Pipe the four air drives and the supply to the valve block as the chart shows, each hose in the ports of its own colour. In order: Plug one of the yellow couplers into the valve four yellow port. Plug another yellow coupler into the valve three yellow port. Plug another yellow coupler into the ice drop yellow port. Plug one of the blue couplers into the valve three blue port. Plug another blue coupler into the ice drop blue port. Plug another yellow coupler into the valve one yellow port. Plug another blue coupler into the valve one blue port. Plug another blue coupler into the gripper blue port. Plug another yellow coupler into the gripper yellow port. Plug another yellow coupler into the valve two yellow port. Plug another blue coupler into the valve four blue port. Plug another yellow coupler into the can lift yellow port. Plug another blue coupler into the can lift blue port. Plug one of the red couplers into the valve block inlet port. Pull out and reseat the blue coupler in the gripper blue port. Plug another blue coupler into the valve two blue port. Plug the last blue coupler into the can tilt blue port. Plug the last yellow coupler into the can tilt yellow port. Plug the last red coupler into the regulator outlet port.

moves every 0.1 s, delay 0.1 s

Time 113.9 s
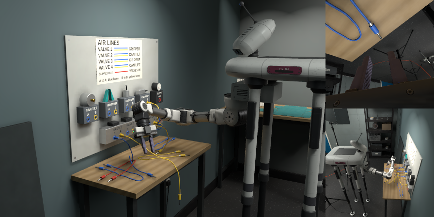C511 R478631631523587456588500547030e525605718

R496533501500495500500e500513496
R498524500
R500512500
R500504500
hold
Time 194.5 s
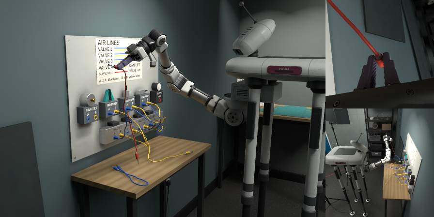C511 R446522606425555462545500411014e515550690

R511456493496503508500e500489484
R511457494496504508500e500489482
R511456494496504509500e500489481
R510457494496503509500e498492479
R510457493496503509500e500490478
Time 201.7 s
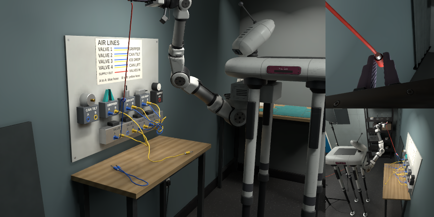C511 R461453588406499466534500406014e517537642

R504502509500500500500
R501511520501501498500
R496521530501502495500
R492528537502503492500
R490531540502504491500
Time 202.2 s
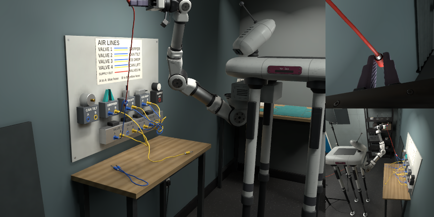C511 R460459597405503468532500405014e514540647

R490531540503504491500
R490531539503504491500
R490531539503504491500
R491529538502504492500
R493523530502503494500
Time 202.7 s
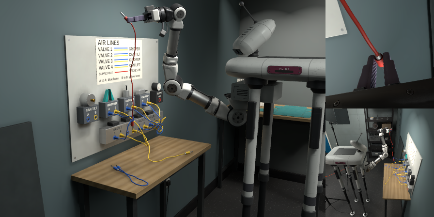C511 R455474616405519475526500403014e509549658

R495516521501502495500
R498508510
hold
hold
hold
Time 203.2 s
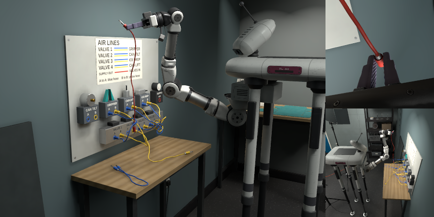C511 R454480624406524477524500403014e507553663

hold
hold
hold
hold
hold
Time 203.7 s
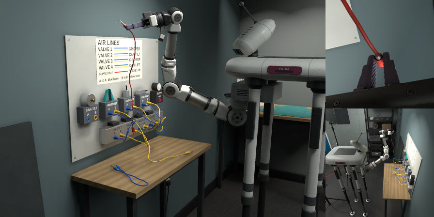C511 R454480624406524477524500403014e507553663

hold
hold
hold
hold
R505502505500501499500
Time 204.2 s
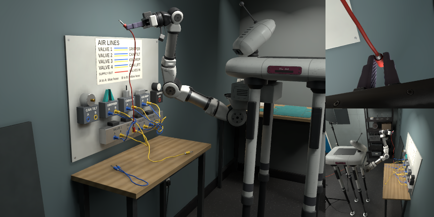C511 R454480624406524477524500403014e507553663

R512506510501503498500
R523511520501505497500
R532514527501507496500e504499527
R538516532501508495500e515489555
R539517533501508494500e529478574
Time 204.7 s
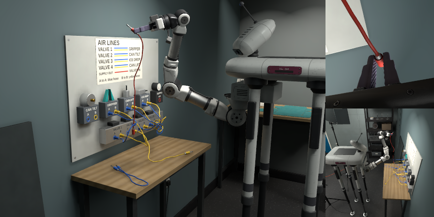C511 R464485632405528484516500401014e507554668

R540519534501508493500e539477577
R541520534500508493500e545478569
R542521534500508493500e549480561
R542520535500508493500e552482553
R542520536500508493500e553486547
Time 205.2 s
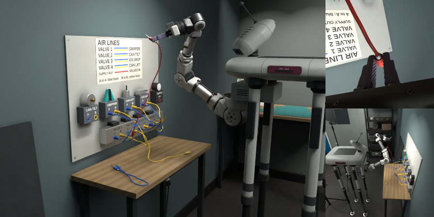C511 R484494649407537498502500400014e526544703

R541521536500508493500e553490541
R540522535500508493500e552495537
R539524536499509493500e552500533
R537526537499509493500e553504532
R535527537499508493500e560507531
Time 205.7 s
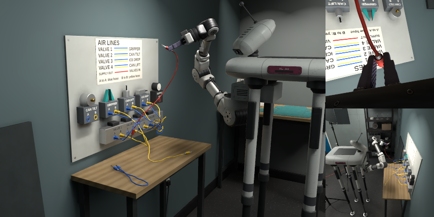C511 R504505667412547511487500401014e552540724

R533529537499507494500e567510529
R533531537499507494500e573514525
R531532538499507494500e575517519
R529534537498507494500e576520512
R528535537498507494500e577522506
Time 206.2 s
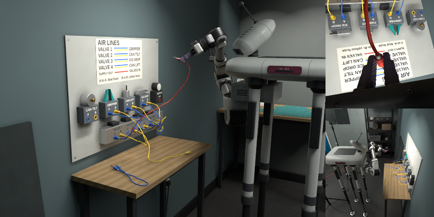C511 R520521685419555521475500403014e585546738

R528535537498507494500e577523499
R527535537498506494500e576524491
R527536537498506494500e568528488
R527535537498506495500e556531487
R527535537498507495500e549531486
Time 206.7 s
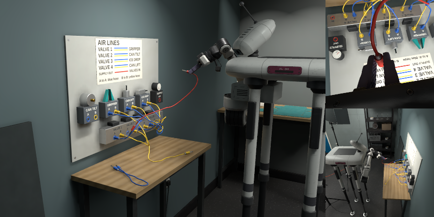C511 R534539704428563527464500407014e623559737

R527535537498507495500e539534488
R527536537498507494500e535533486
R524537537498506494500e534532483
R520538538498506495500e529533484
R516540537497505495500e519535489
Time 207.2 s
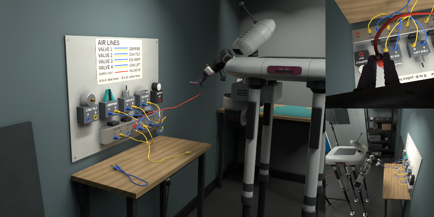C511 R546557723437570533454500411014e643576730

R512542537497504495500
R507543537498503495500
R502543537498503496500
R497544535498502496500e499532498
R493545534498502496500e497528498
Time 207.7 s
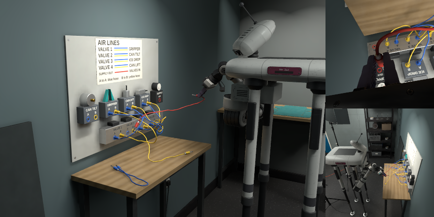C511 R550578742444576533449499414014e648595727

R490545533499501496500e495526499
R487545533499500496500
R484544532498500497500
R481543531498500497500
R478542529499500497500e485517506
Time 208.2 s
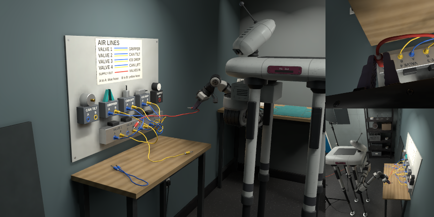C511 R544601758449581530448499414014e645609727

R475540528e483513507
R470536525500500499500e479511510
R464532522500500499500
R460527519e466513515
R458523517e465511515
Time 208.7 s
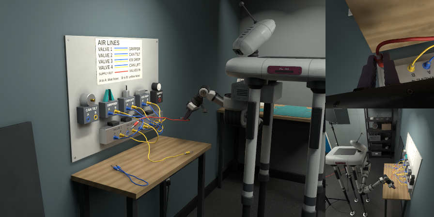C511 R530620770452583529449500414014e635616731

R458517517e466505515
R460513517e470499514
R467508515e474495512
R476504512
R487501507
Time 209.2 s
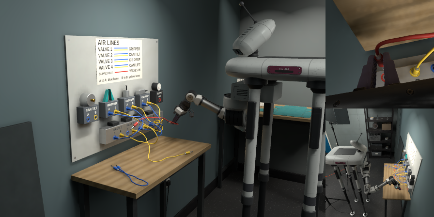C511 R512628778452583529448500414014e619618738

R495499503
hold
hold
hold
R493498508
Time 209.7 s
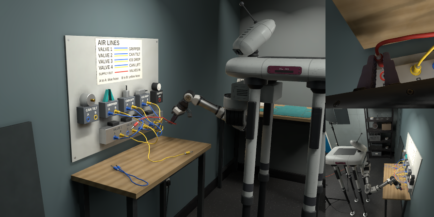C511 R509628779452583529448500414014e616617739

R486497514
R484497514
R487499510500501500500
R490499506
R492500505
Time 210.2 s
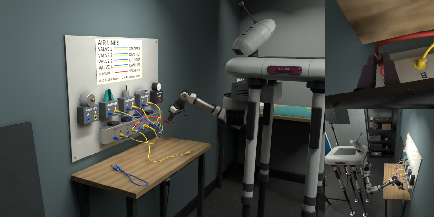C511 R504627784452583529448500415014e611615742

R492500505
R491500506
R490499507
R489500508
R492500506
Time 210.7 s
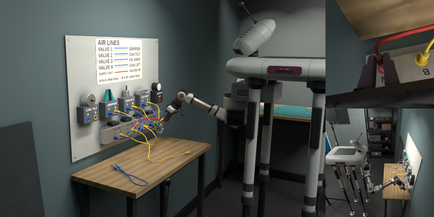C511 R499627787452583529448500415014e606614743

hold
hold
hold
hold
R496500504
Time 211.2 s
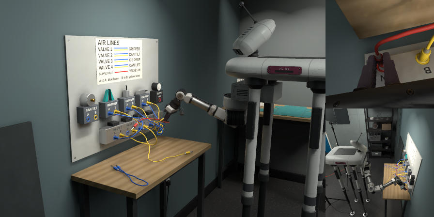C511 R498626788452583529448500415014e604613743

R492500506e494496502
R488500509e491494503
R487501510e491494503
R490501508e494499501
hold
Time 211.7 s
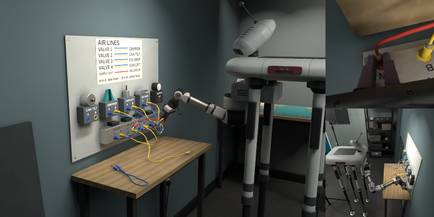C511 R495626789453584528448500415014e601611744

hold
hold
R498501503
R500501501501500502513
R501501501
hold
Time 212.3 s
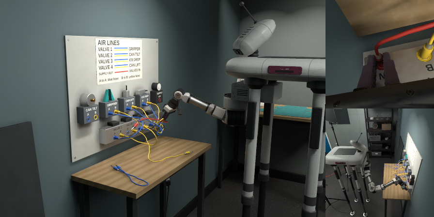C511 R495626789453583528448500415014e602612744

hold
hold
hold
hold
hold
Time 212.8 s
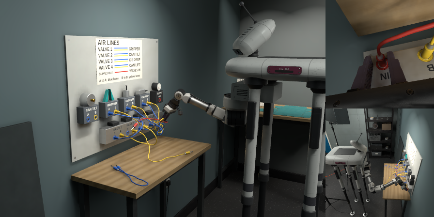C511 R495627790452583529448500415027e602612744

R504495498
R509487495
R518474489
R526464484e520485500
R531455481e523480500
R531450480e521476500
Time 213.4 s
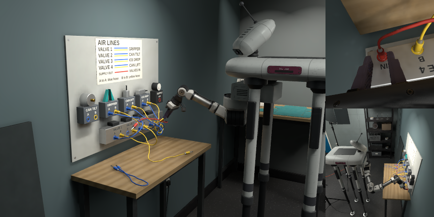C511 R501618786452583529448500415027e607609744

R526445481500500499500e513472502
R519441482e507468503
R511440481e499464504
R502442477e493461505
R491452466e485466505
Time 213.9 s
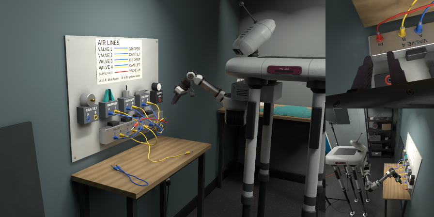C511 R513590776452583529448500415027e613595745

R480465455e479471504
R472477448e479470503
R468490446500500500500e482466500
R466493446e477467500
R466498445e469476500
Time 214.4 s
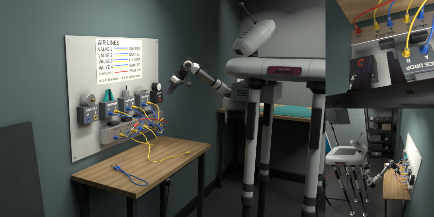C511 R503574755452583529448500415027e604578746

R465498445e461479499
R465498445e458479497
R465497445e455479495
R465498445e453480492
R464498446e452479488
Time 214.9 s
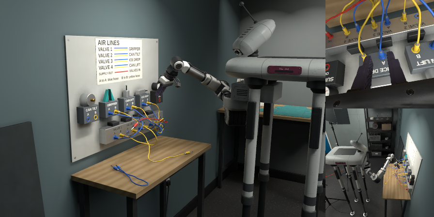C511 R486573727452583529448500415027e585566745

R464500447e452480485
R464500447e450481481
R464501446e449483478
R463502447
R462503448e446494472
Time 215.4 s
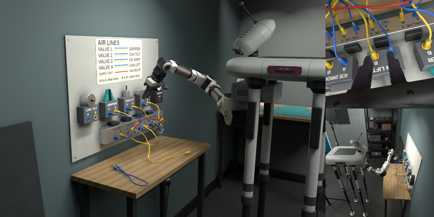C511 R468573700452583529448500415027e560556737

R461505449
R460506452
R459509459
R458513469e464501469
R458518484e473505476
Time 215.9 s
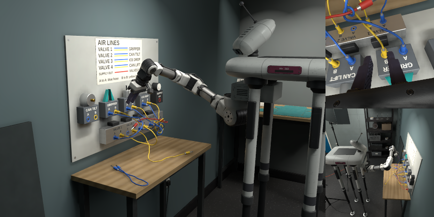C511 R448575675453583529448500415027e535554721

R461520497
R470517505
R481512508
R491506506
hold
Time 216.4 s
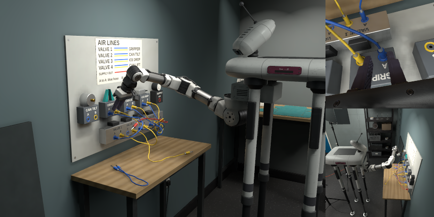C511 R431583672453583529448500415027e525558713

hold
R500500501
hold
hold
R498503501
R495507502
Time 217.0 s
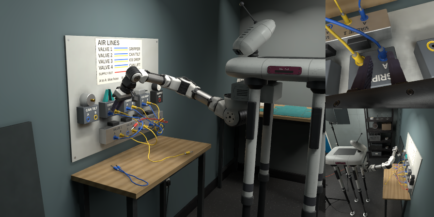C511 R431584673452583529448500415027e525558713

R492511503
R490513503
R491512503
R493509502
R496505501
